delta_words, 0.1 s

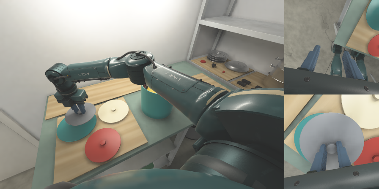R -299 429 358, -1 100 1, 100 1 -6, 22. L -449 244 80, 0 100 0, 82 0 57, 50. Base. Head -35 42. Camera 525, 0 67 74, 100 0 0

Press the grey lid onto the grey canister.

R right 41 up 29 away 18 tipnear 1 cw 4 close 22 L right 0 B500500500
